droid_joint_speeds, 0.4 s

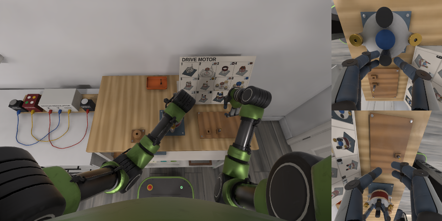R joints 18 -2 121 19 -83 153, 477 -314 1041, 0 0 -100, -98 -22 0, 20, tips 0 -19 145, 12 18 146, -12 18 147. L joints -41 11 96 -22 -75 -145, 491 -77 994, -1 0 -100, 100 -9 -1, 31, tips 0 24 146, 12 -23 147, -12 -24 147. Torso joints 769. Base. Head 0 62. Camera 97 -2 1755, 47 0 -88, 0 -100 0

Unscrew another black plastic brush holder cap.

[0.00, 0.00, 0.00, 0.00, 0.00, 0.00, 0.84, 0.000, 0.000, 0.000, 0.000, 0.000, 0.000, 0.000, 0.000, 0.000, 0.05, -0.03, 0.04, 0.23, 0.11, -0.40, 0.75, 0.000, 0.000, 0.000, 0.000, 0.000, 0.000, 0.000, 0.000, 0.000, 0.000, 0.000, 0.000, 0.000, 0.00, 0.00]
